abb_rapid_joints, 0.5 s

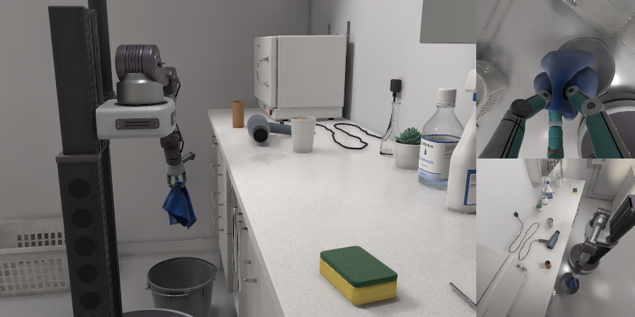R joints -80 96 72 -15 162, 139 461 636, 8 43 -90, 16 -90 -41, 1, tips 0 -7 126, 6 4 124, -6 3 115. Torso joints 669. Camera 179 -1282 1178, 11 96 -24, 99 -11 -1
MoveAbsJ [-80.2,96.4,72.3,-14.6,162.2], vmax, fine, tool0;
g_MoveTo 0.7;
Set_thumb [0.0,-7.1,126.3];
Set_index [6.3,3.7,124.3];
Set_middle [-5.9,3.4,115.2];
Set_torso [668.7];

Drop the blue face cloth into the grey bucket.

MoveAbsJ [-80.3,95.4,73.4,-14.9,162.1], vmax, fine, tool0;
g_MoveTo 37.6;
Set_thumb [0.0,30.2,97.0];
Set_index [-31.1,-18.0,83.4];
Set_middle [9.8,-5.3,102.8];
Set_torso [612.8];
